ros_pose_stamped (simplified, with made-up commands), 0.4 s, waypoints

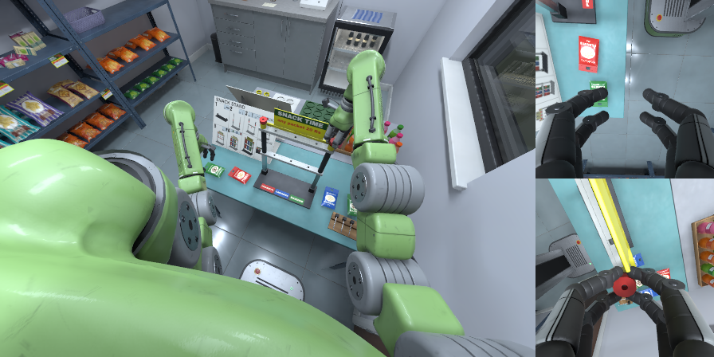R 617 -13 416, -1 0 -100, 94 -34 0, 4, tips 19 -9 146, 18 11 146, -18 10 146, -18 -12 146. L 405 464 288, 0 0 -100, -100 0 0, 45, tips 18 31 146, 18 -30 146, -18 -30 146, -18 30 146. Base. Camera 97 29 915, 47 20 -86, 40 -92 0
right_pose: {position: {x: 0.6165, y: -0.0131, z: 0.4163}, orientation: {x: -0.818, y: -0.576, z: 0.003, w: 0.001}}
right_gripper: {position: 0.0038}
right_thumb: {thumb_x: 0.0190, thumb_y: -0.0091, thumb_z: 0.1458}
right_index: {index_x: 0.0184, index_y: 0.0107, index_z: 0.1460}
right_middle: {middle_x: -0.0184, middle_y: 0.0105, middle_z: 0.1461}
right_ring: {ring_x: -0.0184, ring_y: -0.0116, ring_z: 0.1458}
left_pose: {position: {x: 0.4049, y: 0.4636, z: 0.2878}, orientation: {x: -0.708, y: 0.706, z: -0.001, w: 0.000}}
left_gripper: {position: 0.0455}
left_thumb: {thumb_x: 0.0185, thumb_y: 0.0311, thumb_z: 0.1460}
left_index: {index_x: 0.0184, index_y: -0.0304, index_z: 0.1462}
left_middle: {middle_x: -0.0184, middle_y: -0.0302, middle_z: 0.1464}
left_ring: {ring_x: -0.0184, ring_y: 0.0300, ring_z: 0.1462}
base: {forward: 0.0000, left: 0.0000, turn_left: 0.000}

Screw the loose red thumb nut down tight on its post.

right_pose: {position: {x: 0.6159, y: -0.0130, z: 0.4174}, orientation: {x: -0.931, y: -0.366, z: 0.000, w: 0.001}}
right_gripper: {position: 0.0000}
right_thumb: {thumb_x: 0.0187, thumb_y: -0.0034, thumb_z: 0.1432}
right_index: {index_x: 0.0184, index_y: 0.0020, index_z: 0.1420}
right_middle: {middle_x: -0.0184, middle_y: 0.0012, middle_z: 0.1423}
right_ring: {ring_x: -0.0184, ring_y: -0.0016, ring_z: 0.1418}
left_pose: {position: {x: 0.4047, y: 0.4635, z: 0.2879}, orientation: {x: -0.708, y: 0.706, z: 0.000, w: 0.000}}
left_gripper: {position: 0.0451}
left_thumb: {thumb_x: 0.0184, thumb_y: 0.0309, thumb_z: 0.1460}
left_index: {index_x: 0.0184, index_y: -0.0301, index_z: 0.1462}
left_middle: {middle_x: -0.0184, middle_y: -0.0303, middle_z: 0.1463}
left_ring: {ring_x: -0.0184, ring_y: 0.0294, ring_z: 0.1460}
base: {forward: 0.0001, left: 0.0000, turn_left: 0.000}
